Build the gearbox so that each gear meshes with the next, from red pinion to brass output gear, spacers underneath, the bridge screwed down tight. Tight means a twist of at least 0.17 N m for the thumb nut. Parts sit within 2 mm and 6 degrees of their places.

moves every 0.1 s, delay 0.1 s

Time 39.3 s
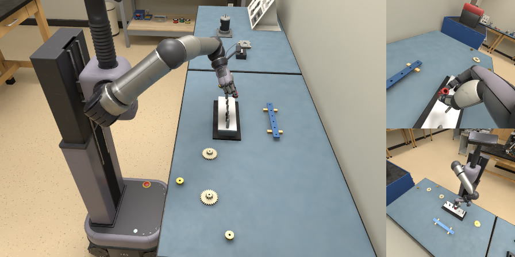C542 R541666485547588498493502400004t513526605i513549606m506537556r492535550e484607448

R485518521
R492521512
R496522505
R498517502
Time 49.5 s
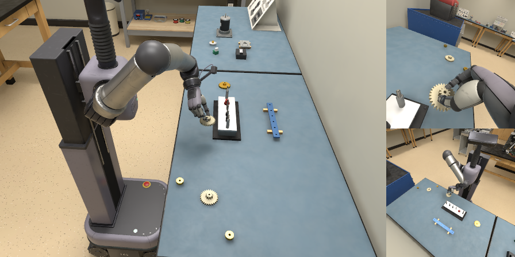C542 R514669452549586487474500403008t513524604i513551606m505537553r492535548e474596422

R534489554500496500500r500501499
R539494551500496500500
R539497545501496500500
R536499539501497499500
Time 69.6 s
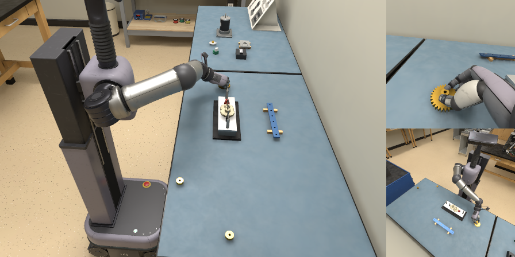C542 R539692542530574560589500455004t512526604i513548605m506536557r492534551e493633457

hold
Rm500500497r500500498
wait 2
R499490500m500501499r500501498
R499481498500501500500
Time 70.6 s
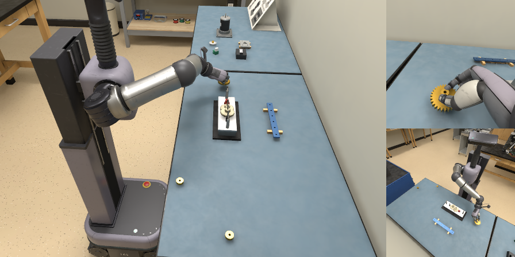C542 R537683538534574558586500450004t513526604i513548605m506538553r492535547e492628455

R475464451500523500500
R474464449500524500500
R476467448499525500500
R480470447499525500500
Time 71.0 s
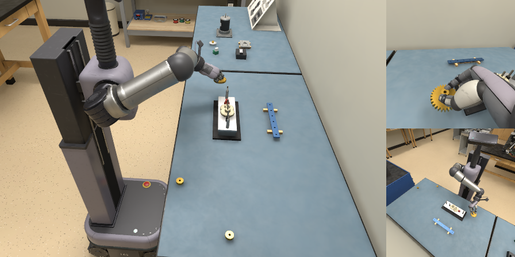C542 R531673524545574550574501432004t513526604i513549606m506538553r492536547e490618447

R485475446499525500500
R490480446499525500500
R495485446499525500500e489480481
R500490446499525500500e484475485
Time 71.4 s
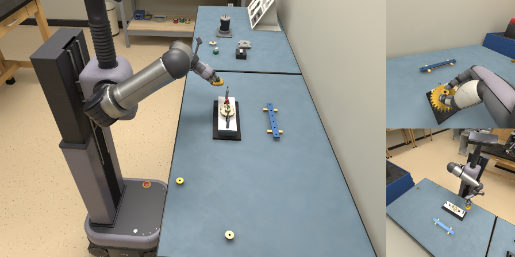C542 R526664503559574533549500413004t513526604i513549606m506538553r492536547e488611440

R506495446500525500500e486479485
R510499446500525500500e487483486
R514503446500525500500e490488487
R516505446500525501500e495494487
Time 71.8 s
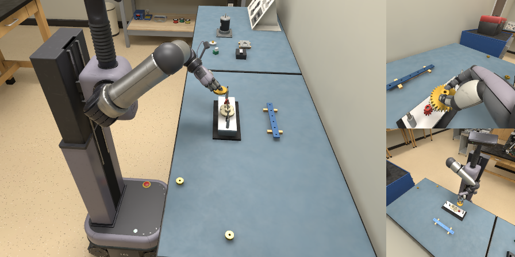C542 R528662484566574515522500402004t513526604i513549606m506538553r492536547e483604434

R515506451500523501500
R513506458499519500500e500500491
R509509471499513500500e499499498
R505510483499508500500e498498503
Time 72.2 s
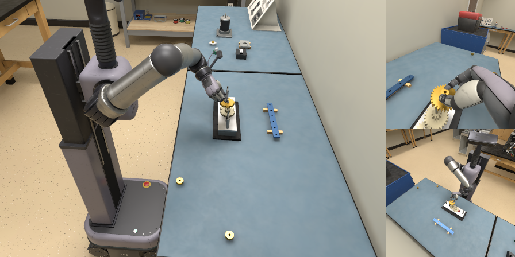C542 R533664469567574500499500400004t513526604i513549606m506538553r492536547e482602430

R502508492500504500500e499499504
hold
hold
hold
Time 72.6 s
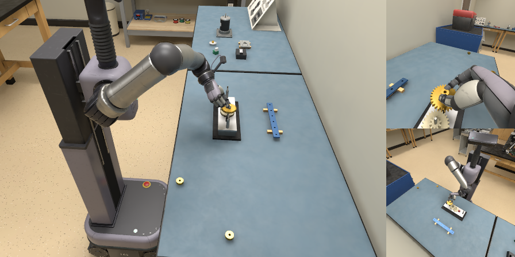C542 R534667464567574494492500400004t513526604i513549606m506538553r492536547e482602431

hold
R499501501499500500500
R499503502
R499506501499499501500
R500507501
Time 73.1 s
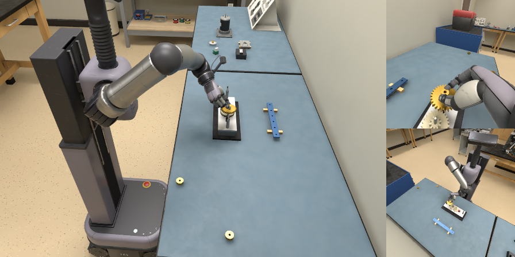C542 R534668464566574494492499400004t513526604i513549606m506538553r492536547e482602431

R499506501
R499505501
R499503500
hold
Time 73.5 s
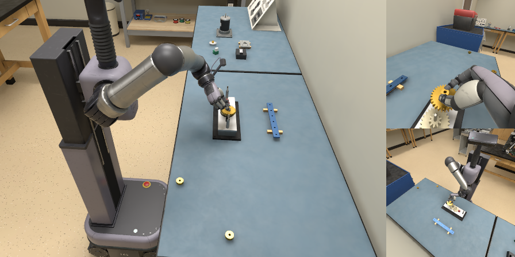C542 R534670465566575494493499400004t513526604i513549606m506538553r492536547e483603432

hold
hold
R499505501
R499510501
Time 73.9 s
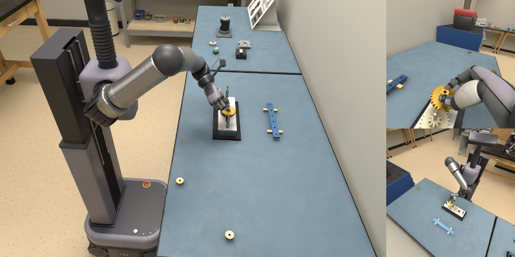C542 R534671464566575494493499400004t513526604i513549606m506538553r492536547e483603432

R499512501
R500511500
R500510500
R500508500
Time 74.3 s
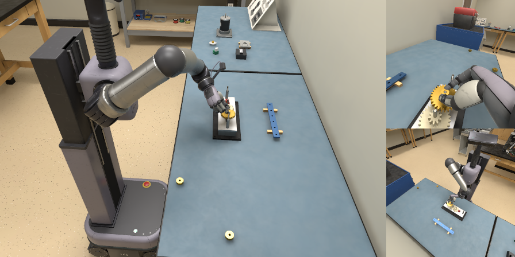C542 R534675464566575494493499400004t513526604i513549606m506538553r492536547e484605433

hold
R500503500t502510498i502491497
Rt501503499i501497499
R500500500t500499500i500501500
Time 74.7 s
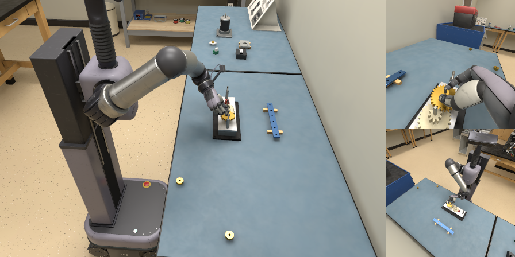C542 R534677464566575494493499400004t513526604i513549606m506538553r492536547e485606433

R500499500t500498500i499502500
Rt500497500i499503500
Rt500496500i499504500
Rt500495500i500507500m500500502r500499504
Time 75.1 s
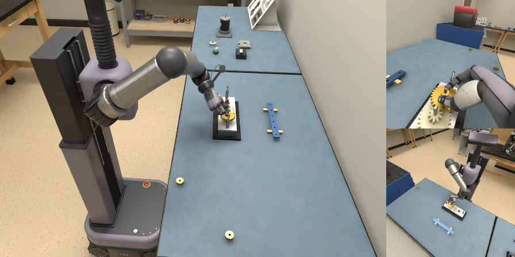C542 R534677464566575494493499400009t513523604i513551606m506538553r492536547e485606433

Rt500499500i500505500m500499506
Rt500501500m500499504r500499505
R496496501r500499504
R491490502m499499503r500499504
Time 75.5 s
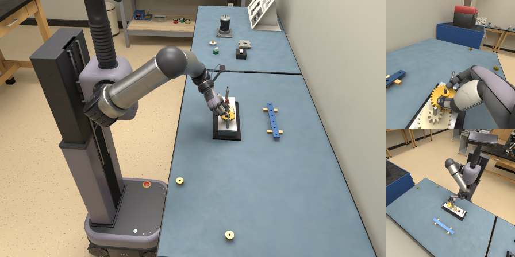C542 R534677464566575494493499400013t513521604i513557606m506537558r492535551e485606433

R487484503500498501500
R488480503500494502500
R492481504500489505500t500493500i500506499m500500502
R499484504500485507500
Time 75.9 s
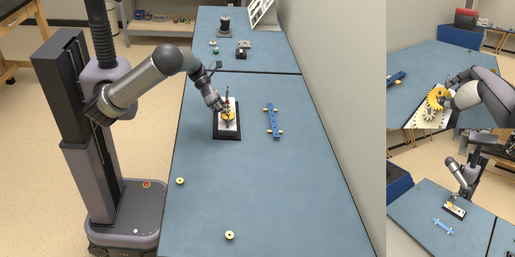C542 R531673465565576496495499400012t513522604i513557606m505535560r492534555e483603432

R505488505499481509500t500495500i500505500m500501501
R509490505499480510500t500498500m500501501
R511492505498479510500
R512493505498479510500
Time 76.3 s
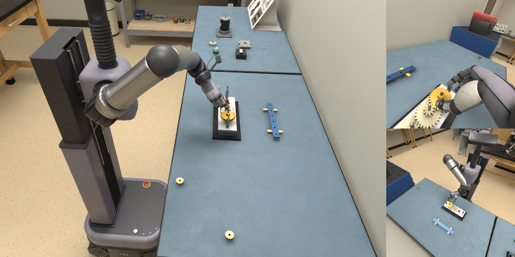C542 R532668467556582509518499402022t513515604i513564605m505536562r492534555e480601425

R514494505497478509500
R515495505497479509500
R517497505496479509500
R519499505496479509500
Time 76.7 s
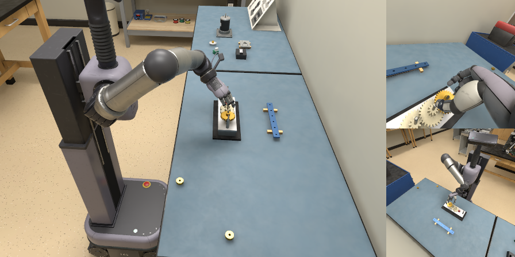C542 R536666469543589518542499409022t513515604i513564606m505536562r492534555e479601419

R522500505495479508500
R524502505495479508500
R526503505494478507500
R528504505494478507500
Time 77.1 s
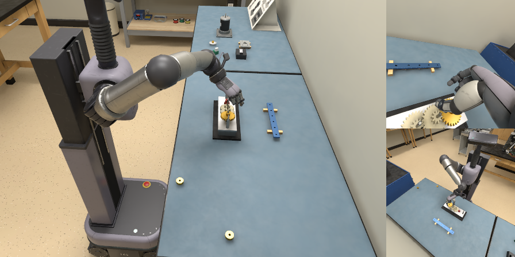C542 R544667471528593522563499422022t513515604i513564606m505536562r492534555e481604416

R530506505493479506500
R532508506493479506500
R535510506492479506500
R537511506492478505500
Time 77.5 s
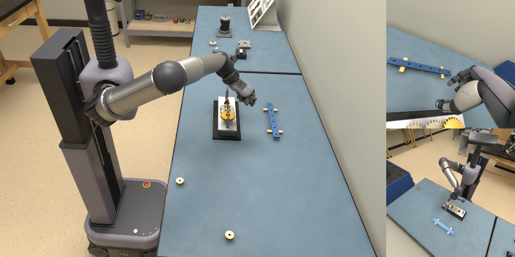C542 R554669472515597520580500440022t513515604i513564606m505536562r492534555e484608417

R538512506492478504500
R539513505492479504500
R539513506491479503500
R540513506491479502500
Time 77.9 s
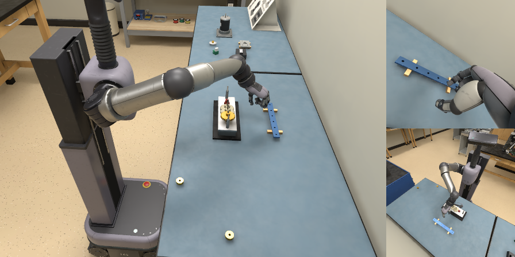C542 R567674474505599513593500462022t513515604i513564606m505536562r492534555e490616421

R538513506491479502500
R534512505492481501500
R528510505493485501500
R520507503495489500500
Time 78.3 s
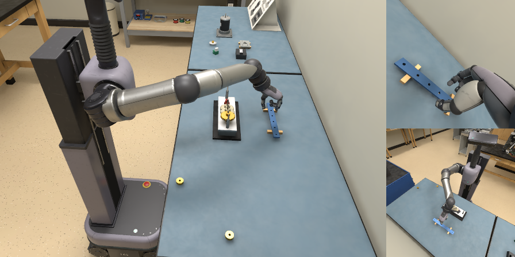C542 R579678475500600504599500485022t513515604i513564606m505536562r492534555e495626430

R512504503497493500500
R506501501499496499500
hold
hold
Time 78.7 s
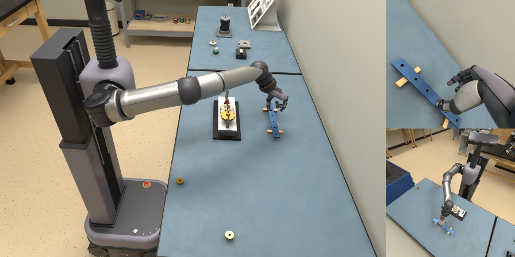C542 R584680476500600500600500493022t513515604i513564606m505536562r492534555e497632435

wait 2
Rt500499500i500501500m500500501
Rt500494501i501508501m500501510
Rt500485501i503514501m499512529
R499499501t500479499i505520499m499531538
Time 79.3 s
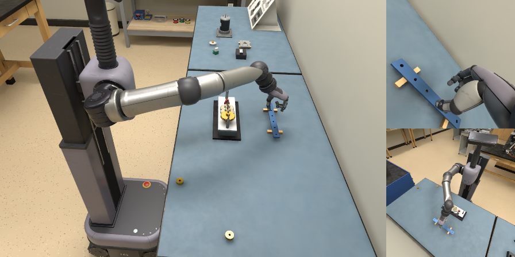C542 R584680475500600501600500493023t513515604i513565606m505536563r492534555e497632435

Rt500481498i505517498m500548530
Ri504511498m501536515
Rm501522502
Rm501511499
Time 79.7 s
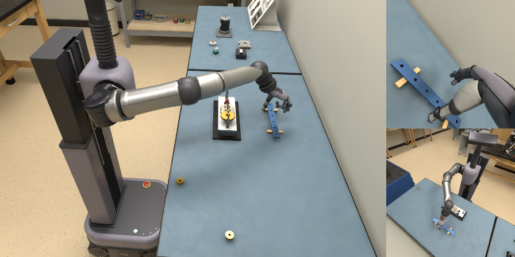C542 R584680476500600501600500493080t512491604i519588605m504579606r492534555e497632435

hold
Rt500502501i500498501m500498500
R499505501t500510501i500489501m500488500
R499513501t500511501i500488501m500488500
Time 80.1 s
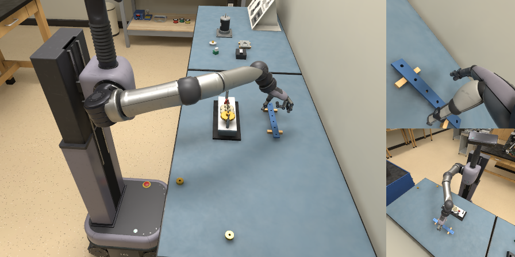C542 R584680476500600501600500493081t512490603i520589604m505589605r492534555e497632435

R499518501499500500500t500511501i500489500m500489500
R500519500i500490500m500488500
R499518501t500504499i500489500m500488500
R499517500t500503498i500490500m500495500
